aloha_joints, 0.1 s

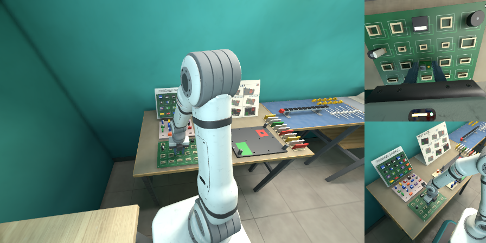R joints -3 17 135 0 27 14, 420 21 837, 0 0 -100, -18 -98 0, 34. Torso joints 431. Camera 4 126 1470, 71 -21 -67, -29 -96 0
[-0.059, 0.305, 2.360, -0.001, 0.473, 0.237, 0.31, 0.431]

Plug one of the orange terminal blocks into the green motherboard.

[-0.059, 0.278, 2.354, 0.000, 0.505, 0.237, 0.31, 0.431]
